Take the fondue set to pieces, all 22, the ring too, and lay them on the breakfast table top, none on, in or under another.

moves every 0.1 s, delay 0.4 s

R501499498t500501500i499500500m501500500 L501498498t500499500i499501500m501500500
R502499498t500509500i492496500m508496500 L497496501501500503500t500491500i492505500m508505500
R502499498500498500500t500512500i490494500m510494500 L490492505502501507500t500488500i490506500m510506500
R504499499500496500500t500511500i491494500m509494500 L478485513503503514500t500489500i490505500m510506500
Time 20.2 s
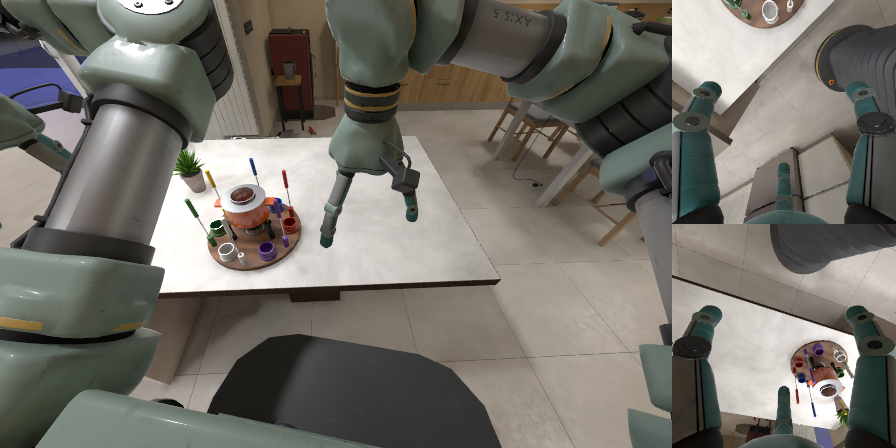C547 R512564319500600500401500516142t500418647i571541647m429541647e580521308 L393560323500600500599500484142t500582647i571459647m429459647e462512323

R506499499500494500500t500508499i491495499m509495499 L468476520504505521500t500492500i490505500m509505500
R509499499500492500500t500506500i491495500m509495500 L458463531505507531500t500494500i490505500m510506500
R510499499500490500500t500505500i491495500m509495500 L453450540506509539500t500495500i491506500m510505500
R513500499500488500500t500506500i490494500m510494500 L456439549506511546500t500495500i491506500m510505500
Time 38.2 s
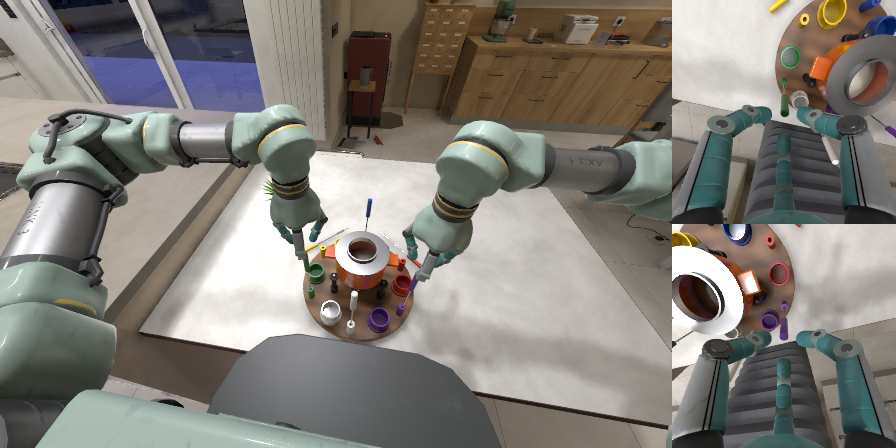C547 R547600316500600501558501419034t500475647i522513646m479512647e614542296 L485600329500600501581499559035t500525646i522488647m478487646e415544327

hold
hold
L500500499
hold
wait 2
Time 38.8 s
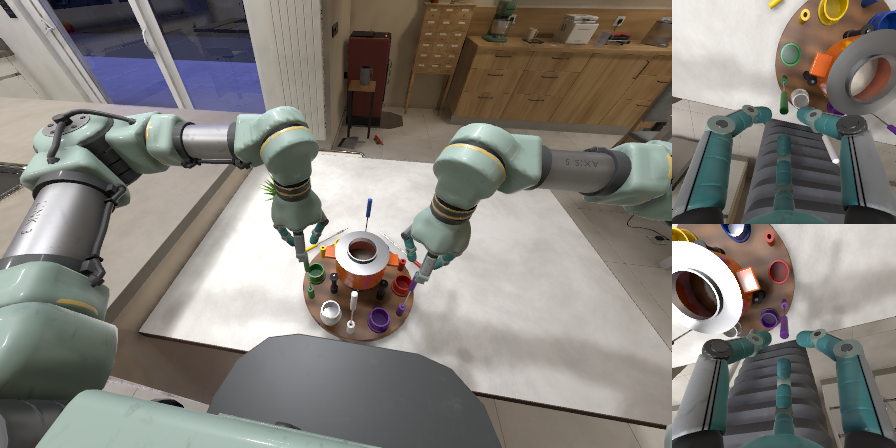C547 R546600316500600501558501419034t500475647i522513646m479512647e614542296 L485600329500600500581500559035t500525646i522488647m478487646e415544327

R500509499t500504500i497498501m503498500 L499508499t500497500i497502500m503502500
R500518499t500503499i497498499m504498499 L499518499t500498500i496502499m503502499
R500526499t500508497i491495496m510494496 L499525499t500493498i490505496m509505496
R499525499t500507500i495497500m506497500 L500525499t500494500i495503500m505503500
R499519499t500510501i492496501m508496501 L500519499t500490500i492505501m508504501
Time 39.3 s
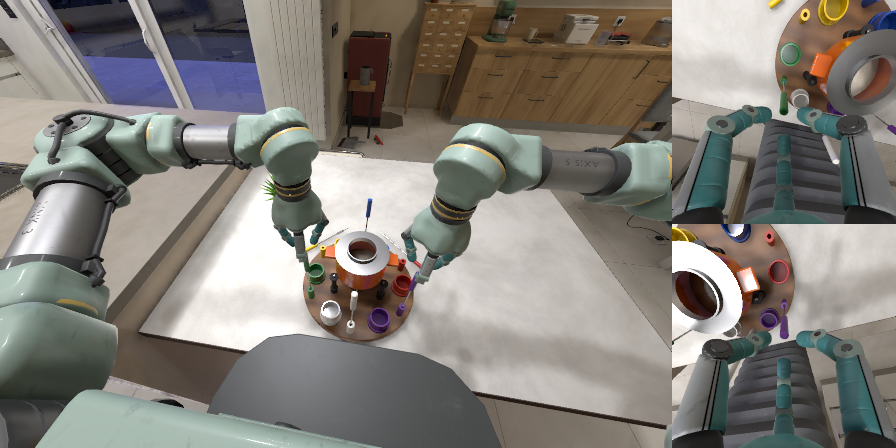C547 R546600316500600501558501419033t500475647i521513646m479512647e614542296 L485600329500600500581500559034t500525646i521488647m478487646e415544327

R499512499t500502501i500500501m499500501 L500512498500500500500t500493501i497502502m504502502
Rt500504498i493496497m507496497 Lt500497499i495503498m504503498
Rt500502500i498499500m503498500 Lt500499500i498501500m502501500
Rt500503501m502499501 L500499499t500497499i495503498m504503498
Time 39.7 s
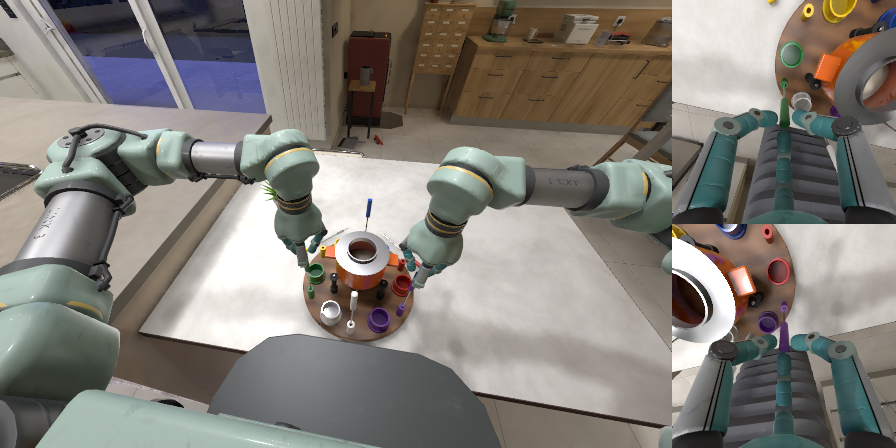C547 R546609316500600500558500419017t500483646i515509645m486508645e614547297 L485609329500600500581500559019t500518646i514492645m485491645e415549327

Rt500503499i497498498m503498498 Lt500491496i489506494m511506494
Rt500508495i489493493m511494492 Lt500486493i483510489m518510489
Rt500513492i483490489m517490488 Lt500486493i483510489
Rt500512493i485491490m515491490
